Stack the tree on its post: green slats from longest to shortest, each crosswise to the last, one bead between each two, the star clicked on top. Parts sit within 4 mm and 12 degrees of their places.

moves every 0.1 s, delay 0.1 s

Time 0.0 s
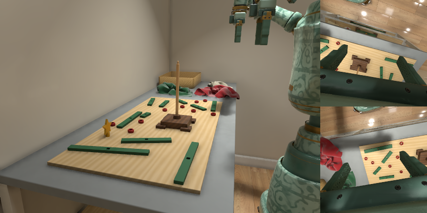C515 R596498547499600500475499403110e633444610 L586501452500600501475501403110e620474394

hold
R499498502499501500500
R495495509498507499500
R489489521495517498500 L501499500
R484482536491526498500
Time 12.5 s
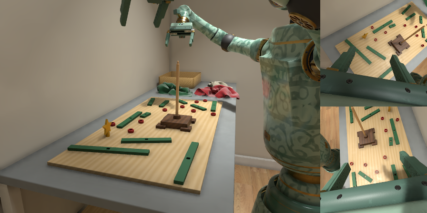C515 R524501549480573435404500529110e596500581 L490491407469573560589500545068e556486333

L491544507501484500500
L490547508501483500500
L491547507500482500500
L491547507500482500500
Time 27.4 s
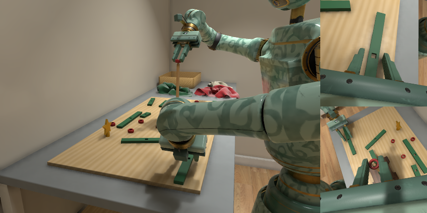C515 R518516479463573442416500554021e575498570 L523579404521573565595500469040e564519322

R501504500
R501504500
R501504500 L500500500
R500503500
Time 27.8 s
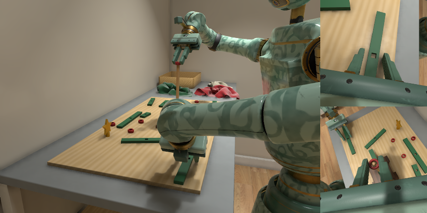C515 R518518479463573442416500554021e575498570 L523579404521573565595500469040e564519322

R500502500
hold
hold
R501499500
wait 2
R501499500
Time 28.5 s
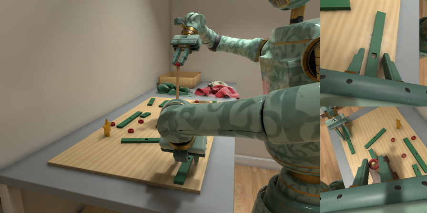C515 R518518479463573442416500554021e575499570 L523579404521573565595500469040e564519322

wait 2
R501505500 L500499499500500500460
R501513500
R501525500
R501536500
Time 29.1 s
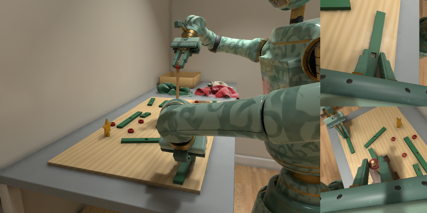C515 R518524479463573442416500554021e575502571 L523579404521573565595500469023e564519322

R501545500
R502549500
R502551500 L501493502
R502551500e503520501 L502485504
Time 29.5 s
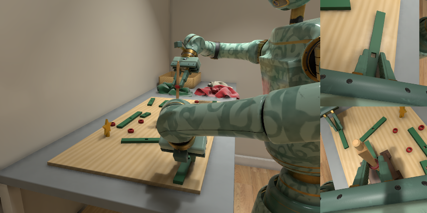C515 R518546479463573442416500554021e577512572 L523578404521573565595500470023e564519322

R502546500 L502477508500497500500
R502541500 L503469514500492500500
R502529500 L504465519501488500500
R503518500 L505462521501485500500
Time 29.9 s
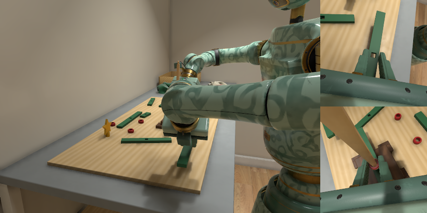C515 R517564479462572443416499554021e578520572 L524566409514573567598500480023e566515321

R503509500 L505461522501483500500e504486497
R503504500500499498519 L505463524501482500500
L506463525501482500500
L506463524501483500500
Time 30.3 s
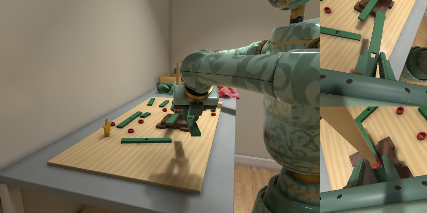C515 R518566479463573442416500554040e578521572 L526551418497573568600500504023e567511320

L505464524501483500500
R500498501 L505465525500483499500
R502495504 L505465527500483499500
R505490508 L505466527501483500500
